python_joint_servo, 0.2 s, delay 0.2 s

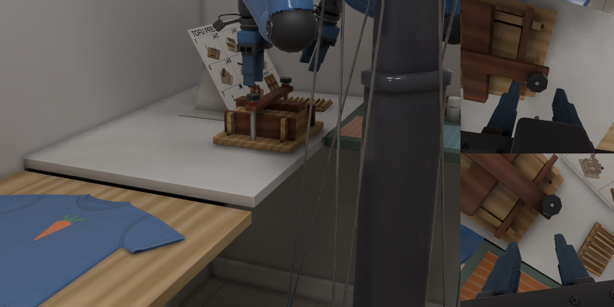R joints -35 -13 124 1 -91 122, 357 -15 188, 27 21 -94, 96 4 28, 45. L joints -7 -30 138 0 -107 -126, 243 197 183, 0 0 -100, -73 68 0, 45. Torso joints 845. Base. Camera -1214 757 506, 90 -31 -32, -33 -94 -1
right.servo_j([-0.615, -0.222, 2.166, 0.017, -1.597, 2.122])
right.gripper.move(0.045)
left.servo_j([-0.123, -0.526, 2.400, -0.004, -1.873, -2.195])
left.gripper.move(0.045)
torso.move(0.845)
base.move(0.000, 0.000, 0.000)

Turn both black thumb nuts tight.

right.servo_j([-0.535, -0.252, 2.233, 0.044, -1.636, 2.049])
left.servo_j([0.085, -0.443, 2.436, -0.015, -1.900, -2.409])
